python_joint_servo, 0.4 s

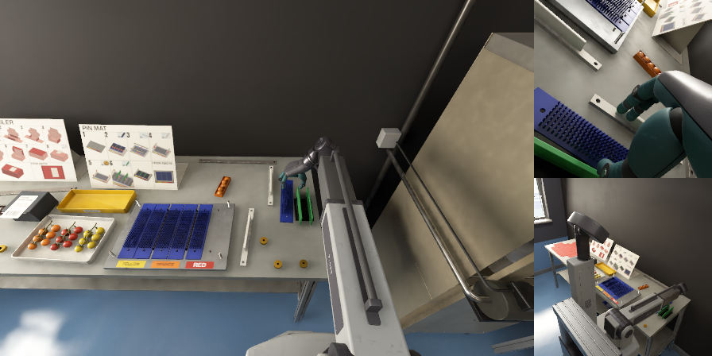R joints 3 86 184 37 -87 -92, 699 81 103, -1 1 -100, 5 100 1, 58, tips 15 11 122, 23 84 122, 7 84 122, -9 31 78, -18 32 70. Torso joints 701. Base. Head 1 46. Camera 34 173 832, 70 2 -72, 3 -100 0
arm.servo_j([0.049, 1.497, 0.184, 0.652, -1.520, -1.614])
arm.gripper.move(0.058)
arm.move_thumb(0.015, 0.011, 0.122)
arm.move_index(0.023, 0.084, 0.122)
arm.move_middle(0.007, 0.084, 0.122)
arm.move_ring(-0.009, 0.031, 0.078)
arm.move_little(-0.018, 0.032, 0.070)
torso.move(0.701)
base.move(0.000, 0.000, 0.000)
head.move(0.025, 0.800)

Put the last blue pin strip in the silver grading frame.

arm.servo_j([0.027, 1.450, 0.242, 0.646, -1.469, -1.624])
arm.move_thumb(0.016, 0.012, 0.122)
arm.move_ring(-0.009, 0.031, 0.077)
arm.move_little(-0.018, 0.033, 0.070)
head.move(0.027, 0.800)
